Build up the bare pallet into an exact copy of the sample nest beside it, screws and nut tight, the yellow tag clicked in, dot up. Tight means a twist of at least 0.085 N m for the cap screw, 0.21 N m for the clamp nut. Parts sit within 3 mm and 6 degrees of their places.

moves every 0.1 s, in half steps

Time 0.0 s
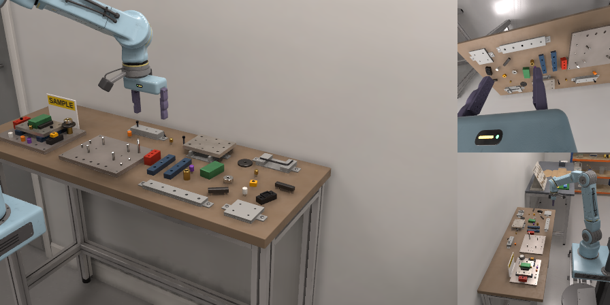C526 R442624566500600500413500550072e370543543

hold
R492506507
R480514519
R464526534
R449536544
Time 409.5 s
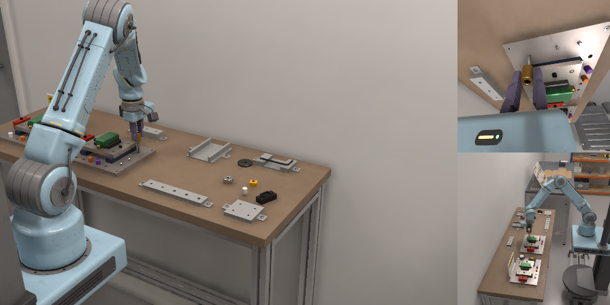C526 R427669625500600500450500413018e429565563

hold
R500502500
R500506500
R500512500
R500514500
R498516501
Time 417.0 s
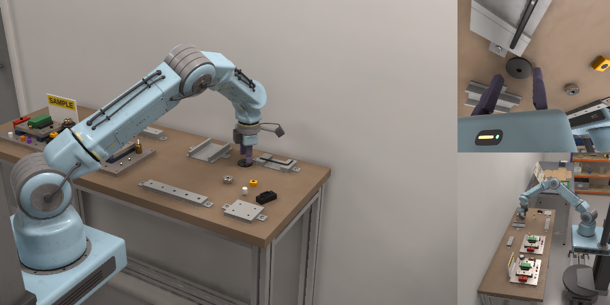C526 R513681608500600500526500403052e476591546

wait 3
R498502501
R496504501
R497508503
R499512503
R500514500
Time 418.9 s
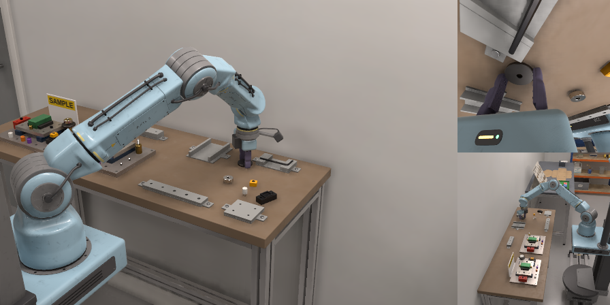C526 R512685609500600500526500403045e476593548

R500500500500500500490
R500500500500500500490
hold
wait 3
R500494500
R500488500
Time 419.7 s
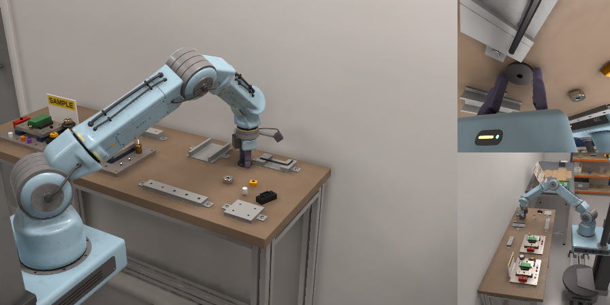C526 R512685609500600500526500403044e476593548

R496476501
R490462502
R475446503
R460438507
R442450510
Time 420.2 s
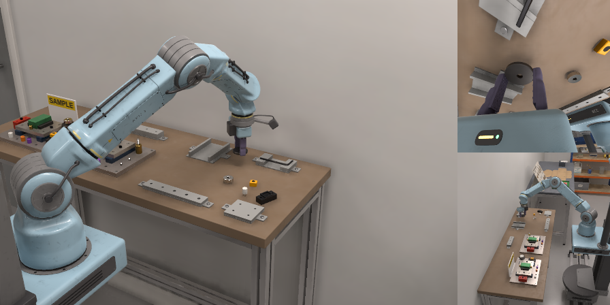C526 R507673610501600500526500404044e472585546

R428470509
R418484511
R411488514
R411492514
R410492516
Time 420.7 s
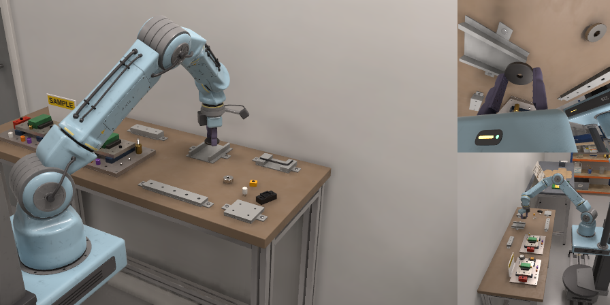C526 R485668613501600500526500404044e462574547

R407492515
R409492515
R413492513
R413492515
R411492514
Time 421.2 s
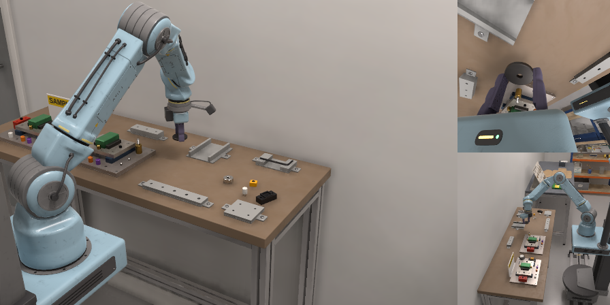C526 R460666617501600500526500403044e450568551

R409494515
R411494514e467490515
R415496514
R427500512
R440502511
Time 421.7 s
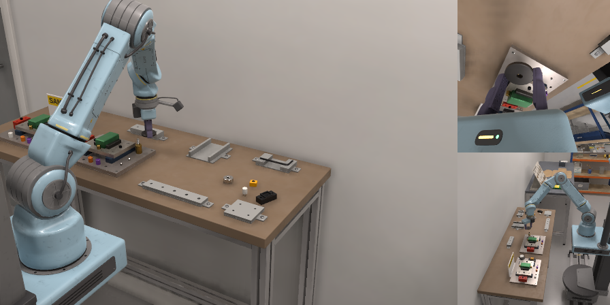C526 R437665621501600500526500403044e441565556

R456508509
R470512505
R486512503
R496510501
R498506501
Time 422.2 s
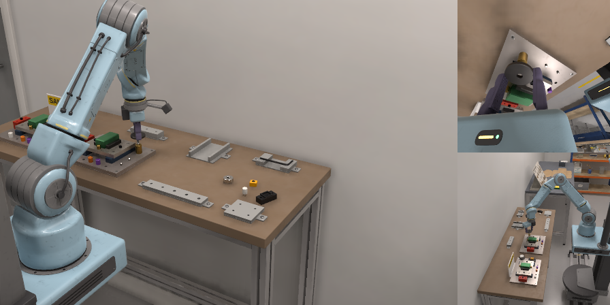C526 R430668622500600500526500403044e438566559

hold
hold
hold
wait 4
R502502499
R502504499
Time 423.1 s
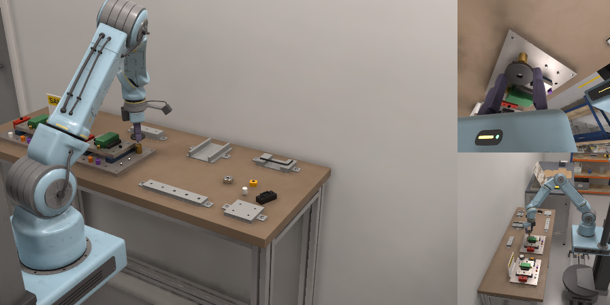C526 R430669622500600500526500403044e438566559

R500506500
R498506501
R500504500
R502504499
R500504500
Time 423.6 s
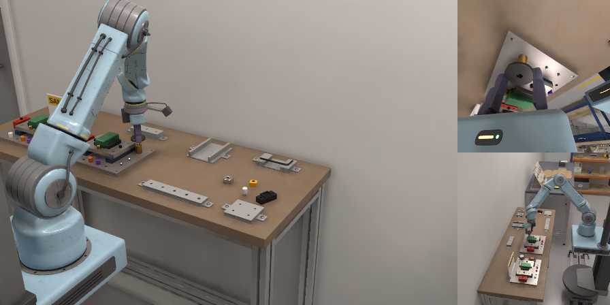C526 R430670622500600500526500404044e438567560

R500504500
R500504500
hold
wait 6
R500502500
R500504500
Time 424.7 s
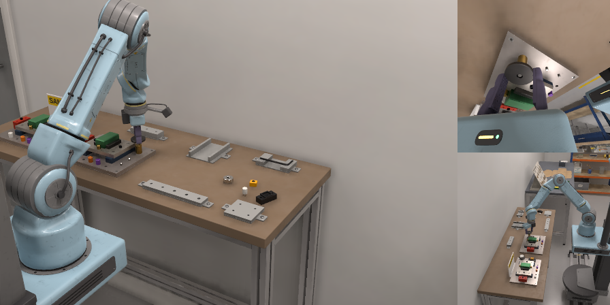C526 R430671622500600500526500403044e438567560

R500506500
R500508500
R500510500
R500510500
R500508500
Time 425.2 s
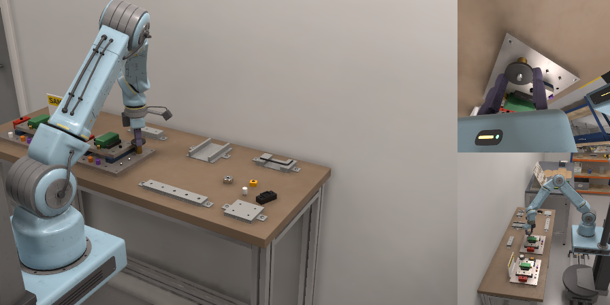C526 R430673622500600500526500404044e439568561

R500508500
R499508498
hold
hold
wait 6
R500502500500500500514
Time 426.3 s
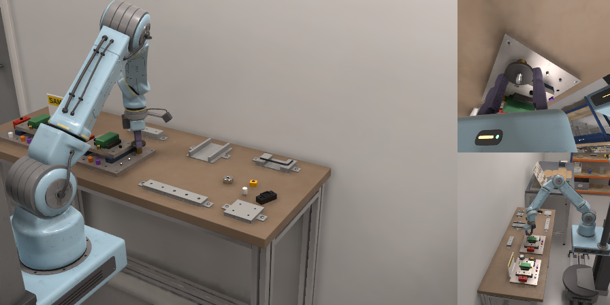C526 R430675622500600500526500403044e439569562

R500502500500500500506
hold
hold
R499498498
hold
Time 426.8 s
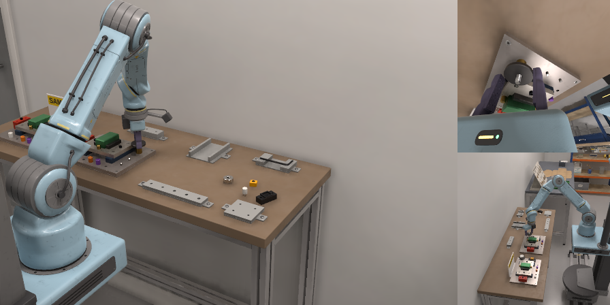C526 R430675622500600500526500403050e439569562

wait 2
R502498499
R500494500
R500486500
R500476500
R502472499
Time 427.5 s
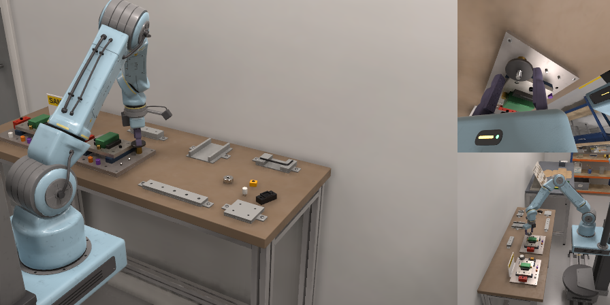C526 R430672622500600500526500404050e438567560

R500472500
R498478501
hold
hold
hold
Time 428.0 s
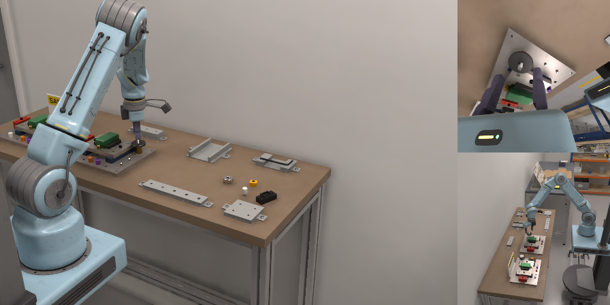C526 R429667621500600500526500403050e438565558

R516498492500498500503
R533496480500498500496
R552498469500496500500
R566500461500494500492
R574502460500494500500
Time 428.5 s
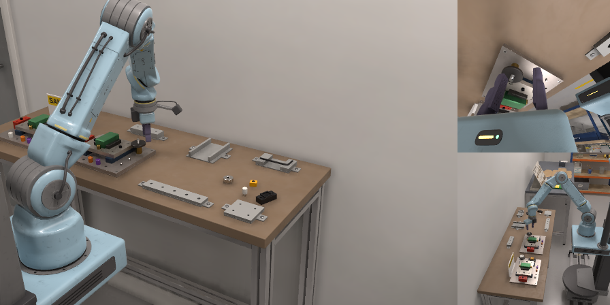C526 R440667616500600500529500404045e443564552

R574506460500494500500
R573510460500494500500
R574510460500494500497
R574508460500494500507
R574508460500494500500
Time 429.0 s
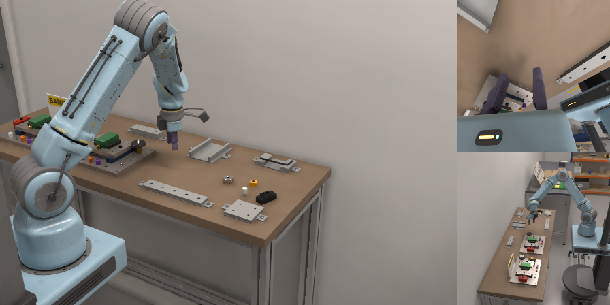C526 R460669605500600501535500406042e452564543

R573506460500494500500
R573506460500494500496
R574506458500494500500
R574506458500494500495
R570506459500494500500
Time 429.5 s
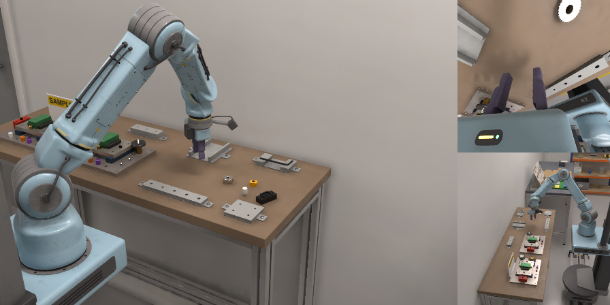C526 R480671594500600501540501408037e461567534

R568508460499494498500
R560512466
R548514475
R541516477
R535516480
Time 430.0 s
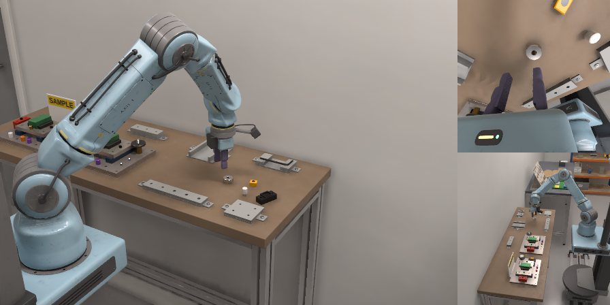C526 R495674585500600500543500410037e468571528

R528518483
R519520488
R510518494
R503514497
R499508498
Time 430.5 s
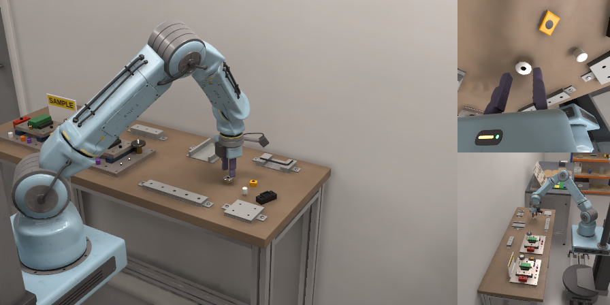C526 R500678582501600500543500410037e471574527

hold
hold
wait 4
R499502503
R498504505
R498510505
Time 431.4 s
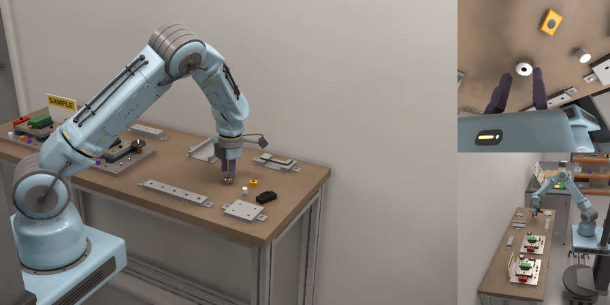C526 R500679583501600500543500410037e472574528

R497516503
R499522503
R501522502
R501518502
R500512500
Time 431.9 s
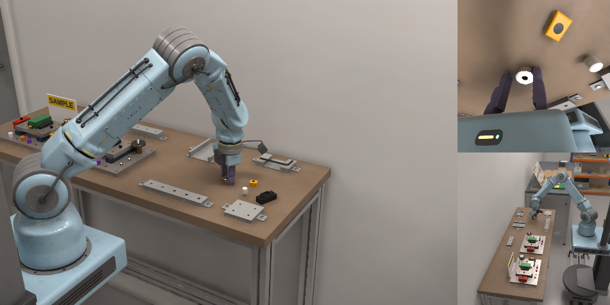C526 R500684583501600500543500410037e473577530

R498506501
R499502503
hold
hold
R500500500500500500463
hold
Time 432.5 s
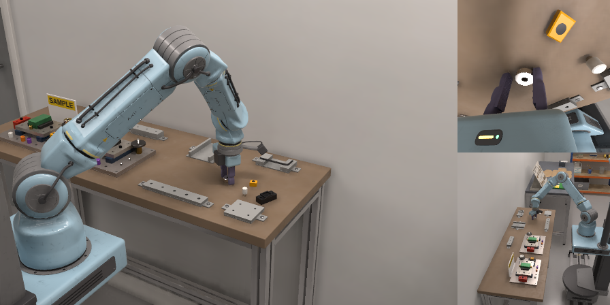C526 R499685584501600500543500410037e474577530

hold
hold
hold
hold
hold
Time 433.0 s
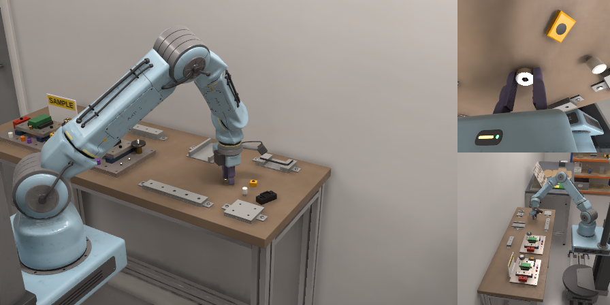C526 R499685584501600500543500410026e474577530

hold
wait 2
R500494500
R498486501
R496476501
R491466504500498500500
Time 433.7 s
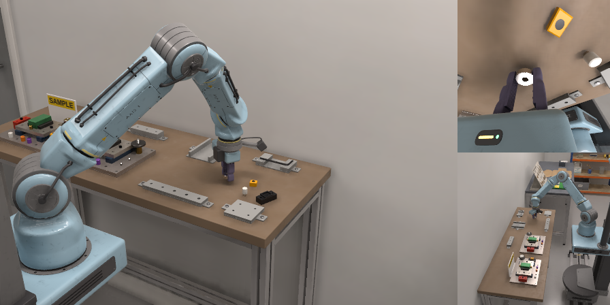C526 R499681584501600500543500410026e472576530

R478448511500496500500
R464438518500492500500
R450446531498484501500
R441464541499478503500
R435482547501476502500
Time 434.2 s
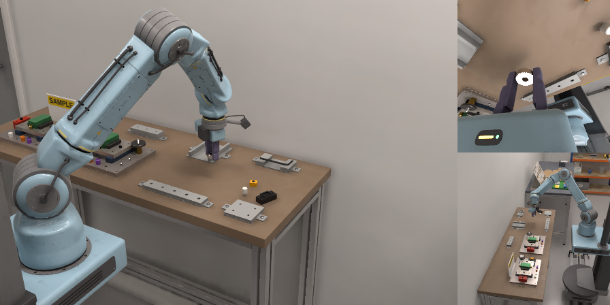C526 R486669592500600500555500416026e465568530

R429492548500474500500
R425494549500472500500
R426494551500472500500
R429494550500474500500
R429494550500474500500
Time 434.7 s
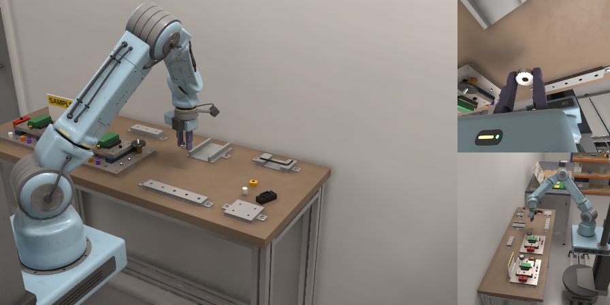C526 R467667605500600500574500433026e458567539

R429492550500472500500
R429492548500472500500
R429494548501474502500
R426494547501474502500
R429496543500472500500
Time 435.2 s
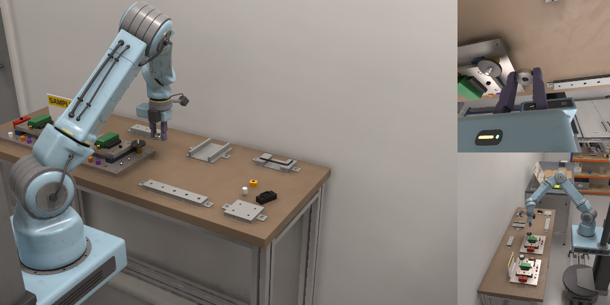C526 R449666616500600500588500452026e452568549

R433496544500474500500
R440500539500480500500
R450506531500486500500
R462510524502490499500
R474512515500494500500
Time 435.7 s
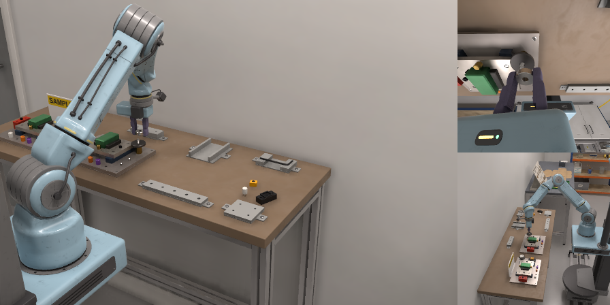C526 R433667626500600500595500468026e447571558

R486512508500496500500
R494510502
R500506500
hold
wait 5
R499500498
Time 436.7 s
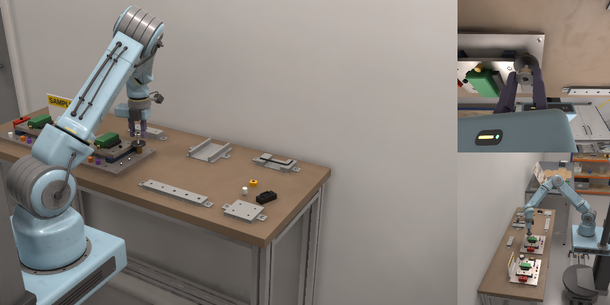C526 R432668627500600500595500470026e447572560

hold
R499502496
R497504497
R497504499
R498504501
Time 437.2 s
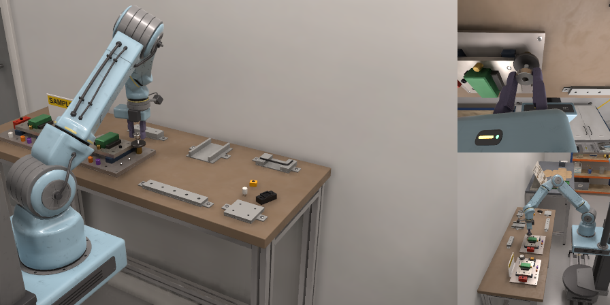C526 R431669626500600500595500470026e446572560

R500506500
R500506500
R500504500
R500504500
hold
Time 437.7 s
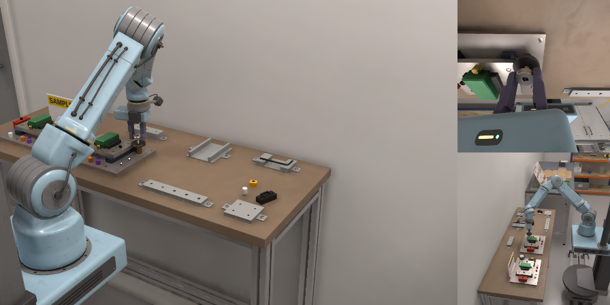C526 R431671626500600500595500470026e447573561

hold
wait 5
R500502500
hold
R500504500
R499504498
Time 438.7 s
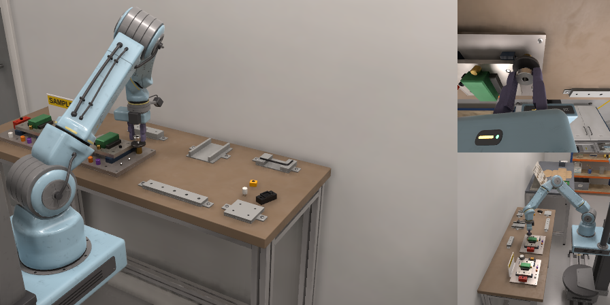C526 R431671626500600500595500470026e447573561

hold
hold
R499500498
hold
hold
hold
hold
hold
hold
hold
hold
R499502498
hold
R499504498
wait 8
R498506494500530500500e500500500
R496506491500564500500
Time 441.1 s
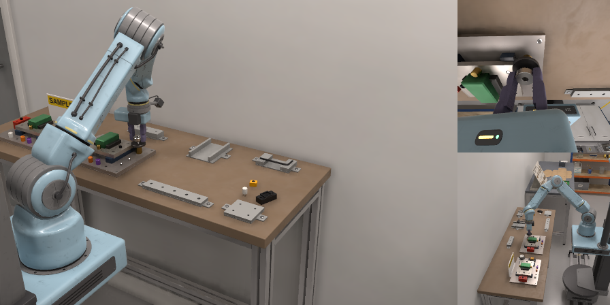C526 R431672626500600501592500462026e447573561

R495506487498586501500
R493506488498598501500
R489506489500604500500
R488506492500608500500
R486506493498606501500
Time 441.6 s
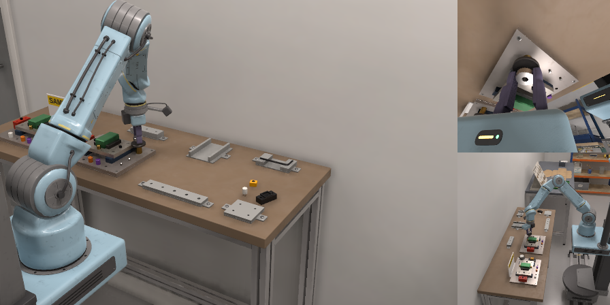C526 R429672624501600501527500404026e439569562

R487506494498606501500
R486506497500604500500
R487506501500604500500
R488506503498606501500
R489506504498606501500
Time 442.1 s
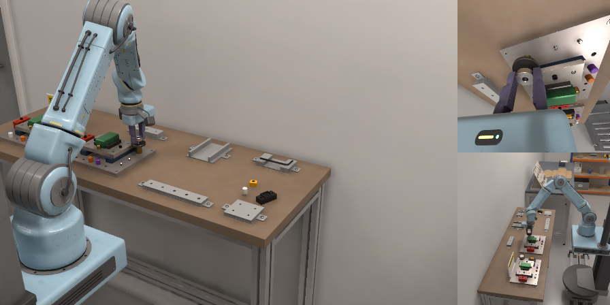C526 R426672625501600500434501425026e428566564

R490506506498606501500
R492504507499606503500
R495504509501606502500
R497506510500608500500
R500504511498606501500
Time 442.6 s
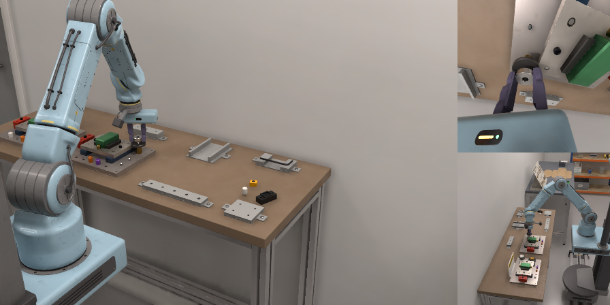C526 R425672628501600500401501513026e417565568

R503504512499606503500
R504504511501606502500
R506504510500608500500
R509504507500606500500
R511504506501604502500
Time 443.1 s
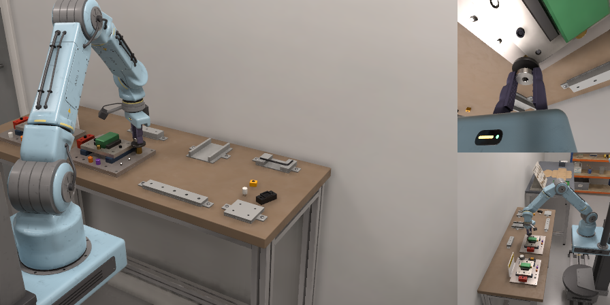C526 R426672630500600500448500586026e408567571

R512504504501606502500
R512504502500606500500
R513504499500608500500
R512504497500606500500
R510504494500606500500
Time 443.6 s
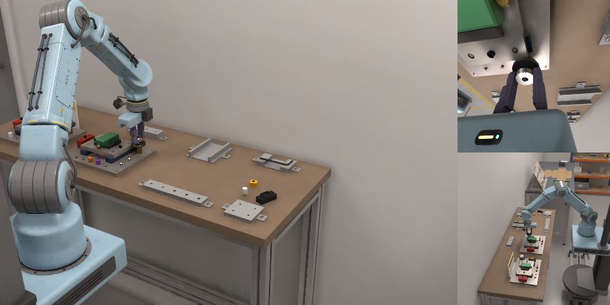C526 R430672630500600500552500585026e400570575

R510504492500602500500
R508504493500592500500
R506504493500576500500
R503504497500546500500
hold
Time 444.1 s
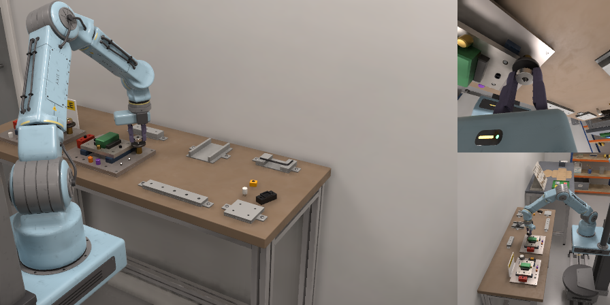C526 R431672628500600500596500528026e392572576

hold
hold
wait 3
R503504497500528500500
R503504492500558500500
R503504490500578500500
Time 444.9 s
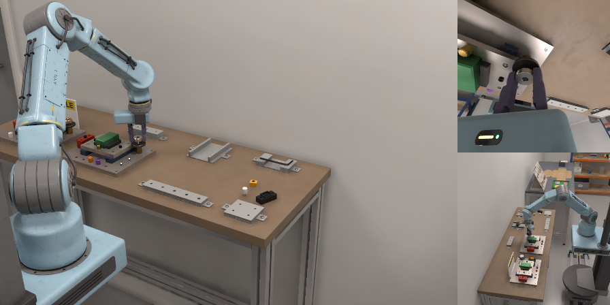C526 R431672628500600500600500507026e390573577

R500504489500586500500
R500504489500582500500
R499504492500568500500
R500504494500540500500
hold
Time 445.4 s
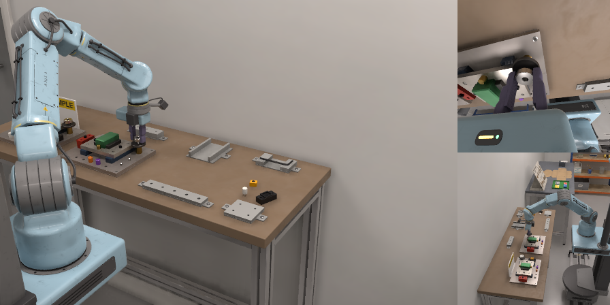C526 R431672626500600501585501447026e382576578

hold
R501500497500502500514
R503498497500502500508
hold
R504500499500494500500
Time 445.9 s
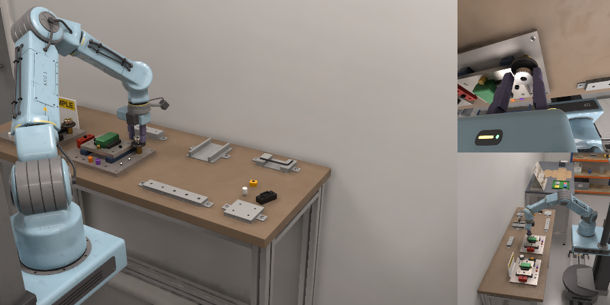C526 R431672625500600501584501445034e381576578

R506500504500468500500
R506498509500440500500
R505498513500416500500
R501500514500402500500
R497502514500396500500
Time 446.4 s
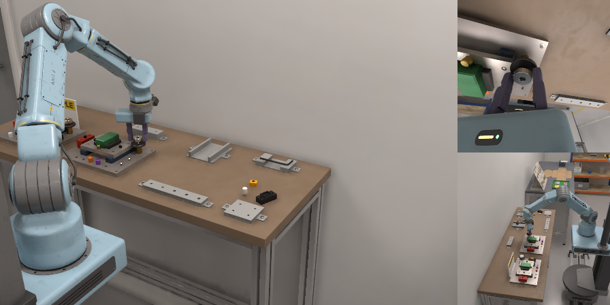C526 R433672628500600500600500503034e390573577

R493500514500396500500
R493498514500396500500
R492498512500394500500
R490500508500396500500
R488500507500394500500
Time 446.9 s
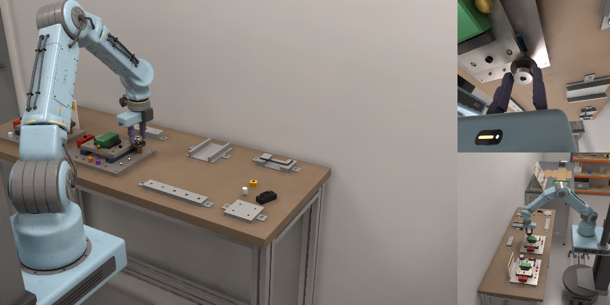C526 R430672631500600500551500586034e400570575

R485500506500396500500
R484500502500396500500
R484502498500396500500
R485502495500396500500
R486500493500396500500
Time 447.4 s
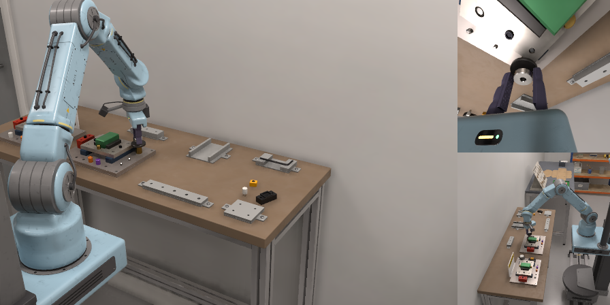C526 R426672631500600500456500590034e408567572

R489500489500396500500
R492500486500394500500
R494500485500394500500
R497498486500396500500
R499500486500396500500
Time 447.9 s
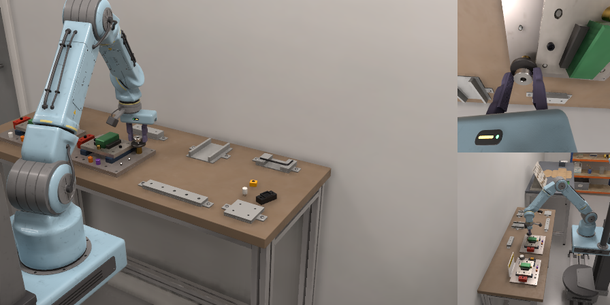C526 R424672628500600500401500511034e417565568

R503500486500396500500
R505500485500396500500
R507500486500396500500
R510500487500396500500
R513500490500394500500
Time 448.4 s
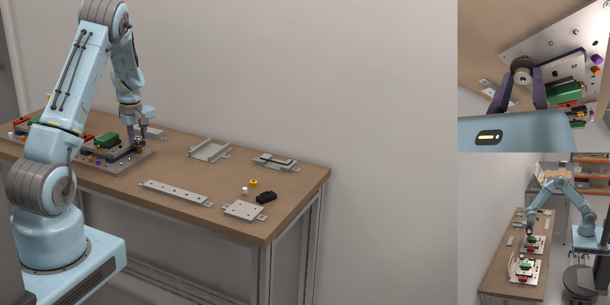C526 R426672624500600500437500422034e427565564

R514500492500396500500
R514500497500396500500
R515500500500394500500
R516500502500394500500
R515500505500396500500
